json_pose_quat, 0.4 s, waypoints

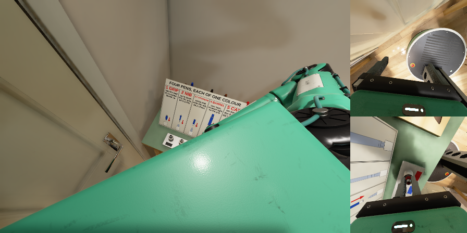R 247 -272 867, 2 2 -100, -95 32 -1, 15. L 130 289 646, 0 0 -100, 0 -100 0, 110. Base. Head -26 60. Camera 111 -30 1623, 45 -22 -87, -43 -90 0
{"right": {"position": [0.247, -0.272, 0.867], "rotation": [0.013, -0.583, 0.812, 0.005], "gripper": 0.015}, "left": {"position": [0.130, 0.289, 0.646], "rotation": [0.000, 1.000, 0.000, 0.001], "gripper": 0.110}, "base": [0.000, 0.000, 0.000], "head": [-0.450, 1.050]}

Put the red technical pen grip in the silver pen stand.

{"right": {"position": [0.247, -0.273, 0.867], "rotation": [0.001, -0.583, 0.812, -0.001], "gripper": 0.032}}
